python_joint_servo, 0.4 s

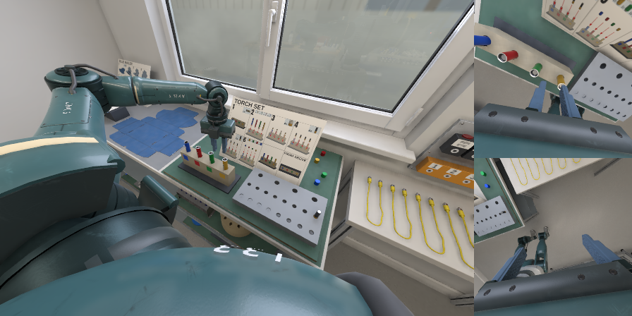R joints -13 130 36 95 -48 101 -153, 380 -336 499, 0 0 -100, 0 -100 0, 110. L joints 105 72 -114 104 -87 81 -128, 418 386 195, -3 0 -100, 36 -93 -1, 28. Torso joints 460. Base. Head 38 44. Camera 94 50 591, 57 44 -70, 61 -79 0
right.servo_j([-0.235, 2.277, 0.637, 1.658, -0.845, 1.769, -2.662])
right.gripper.move(0.110)
left.servo_j([1.837, 1.263, -1.991, 1.820, -1.522, 1.414, -2.238])
left.gripper.move(0.028)
torso.move(0.460)
base.move(0.000, 0.000, 0.000)
head.move(0.659, 0.769)

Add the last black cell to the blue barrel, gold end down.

right.servo_j([-0.235, 2.278, 0.637, 1.656, -0.844, 1.770, -2.663])
left.servo_j([1.811, 1.025, -2.002, 1.874, -1.497, 1.337, -1.963])
head.move(0.657, 0.768)
